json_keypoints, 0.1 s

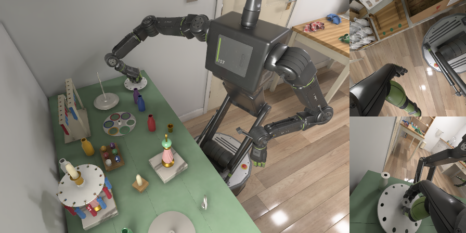R 245 -575 801, -9 -11 -99, -81 59 1, 16, tips 15 32 124, 24 65 125, 5 61 125, -10 40 62, -21 40 55. L 84 267 699, -78 7 -62, -62 -20 76, 96, tips 15 12 123, 21 -106 124, 4 -106 125, -13 -107 122, -28 -104 102. Base. Camera 830 400 1630, -48 -49 -73, -71 70 -1
{"right": {"points": [256.8, -561.3, 920.0, 260.1, -585.3, 801.0, 230.8, -563.8, 801.5], "thumb": [15.2, 31.6, 123.8], "index": [23.9, 64.7, 124.9], "middle": [5.4, 61.2, 124.8], "ring": [-9.7, 40.0, 61.5], "little": [-20.9, 39.9, 55.5]}, "left": {"points": [177.5, 258.9, 773.4, 47.9, 255.7, 742.4, 120.3, 278.4, 654.6], "thumb": [15.1, 12.0, 123.1], "index": [21.1, -105.7, 124.2], "middle": [4.0, -106.2, 125.3], "ring": [-12.5, -106.9, 121.5], "little": [-28.1, -104.4, 102.2]}, "base": [0.0, 0.0, 0.000]}

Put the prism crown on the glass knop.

{"right": {"points": [266.0, -554.4, 930.8, 263.2, -573.9, 812.0, 246.3, -561.6, 812.2], "thumb": [18.2, 57.6, 113.8], "index": [21.9, 51.7, 120.9], "middle": [5.4, 49.2, 119.8], "ring": [-9.8, 40.1, 59.2], "little": [-20.8, 39.9, 54.0]}, "left": {"points": [177.3, 259.3, 773.2, 47.7, 256.0, 742.3, 119.9, 278.7, 654.5]}, "base": [-0.2, -0.1, 0.000]}
